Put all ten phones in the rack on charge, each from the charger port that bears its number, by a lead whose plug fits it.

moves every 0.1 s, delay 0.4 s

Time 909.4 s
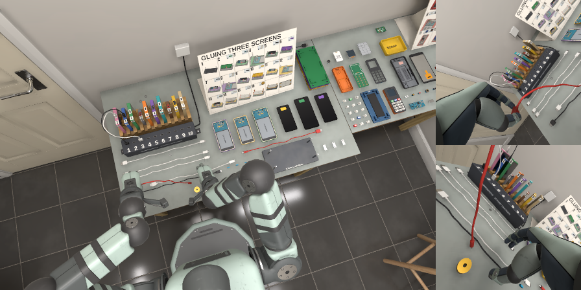C574 R491794298496600499471500596049t513509604i520570605m505571605r492534555e529686281 L440737283487599496528500404005t513474604i513450606m506462553r491464547e414668212

R494505496501500497500t500504500i500495500m500495500 L497498498
R496503497501500498500t500504500i500495500m500495500
R498502498t500504500i500496500m500496500 L501499499
Rt500501500i500499500m500499500
Rt500505499i500497499m500497499
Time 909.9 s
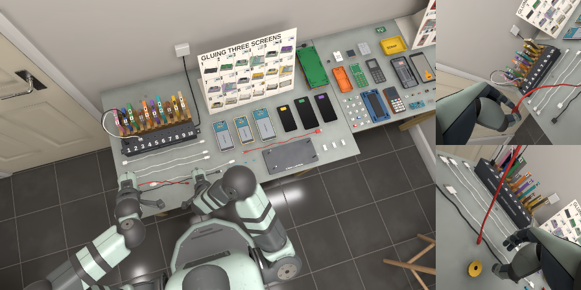C574 R486798296502600501471500596034t513516605i520562605m505562605r492534555e519689278 L438737282487599496528500404005t513474604i513450606m506462553r491464547e413669211

Rt500501500i500499500m500499500
Rt500503500i500498500m500498500
Rt500499500i500501500m500501500
Rt499500500
Rt500499500i500501500m500501500
hold
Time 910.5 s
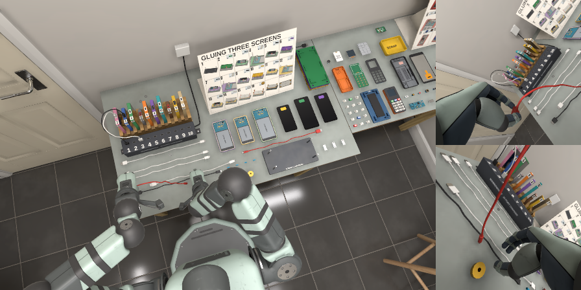C574 R486799296503600501471499596024t513521604i520558605m505558605r492534555e517690278 L437737282487599496528500404005t513474604i513450606m506462553r491464547e413669211

Rm500499500
Ri500499500
Rt500501500
R502499500
L502499499
hold
R502500499
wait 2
R499500499
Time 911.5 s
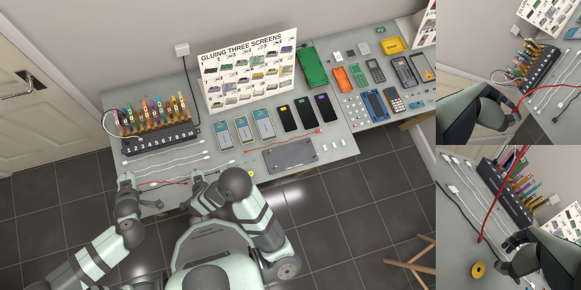C574 R486798296503600501471500596024t513521604i520557605m505557605r492534555e518690278 L438737282487599496528500404005t513474604i513450606m506462553r491464547e413669211

R497502499500500499500
R495504499e497508503
R493505499500500498500e497511506
R492506499500500498500
R490507499e493513504
